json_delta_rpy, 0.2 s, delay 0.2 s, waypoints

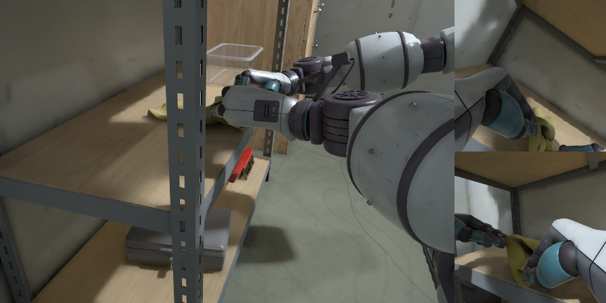R 518 -195 471, 21 76 -61, 84 18 51, 0, tips 22 51 154, 25 65 155, 9 55 79. L 520 -109 530, 53 -78 -35, -85 -51 -15, 0, tips 19 -45 155, 25 -63 155, 8 -55 88. Camera 359 517 757, 22 -86 -45, -96 -27 4

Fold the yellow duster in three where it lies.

{"right": {"position": {"x": -0.9, "y": -1.5, "z": -4.4}, "rotation": {"roll": -0.5, "pitch": 1.1, "yaw": -0.1}, "thumb": {"thumb_x": 0.9, "thumb_y": 16.0, "thumb_z": -5.6}, "index": {"index_x": 2.7, "index_y": -16.7, "index_z": -5.9}, "middle": {"middle_x": 0.0, "middle_y": -0.3, "middle_z": 0.2}}, "left": {"position": {"x": 0.4, "y": -0.4, "z": -1.0}, "rotation": {"roll": 0.1, "pitch": -0.3, "yaw": 0.2}, "thumb": {"thumb_x": 4.4, "thumb_y": -22.3, "thumb_z": -7.1}, "index": {"index_x": 3.4, "index_y": 16.8, "index_z": -5.9}, "middle": {"middle_x": 0.0, "middle_y": 0.0, "middle_z": -5.6}}}
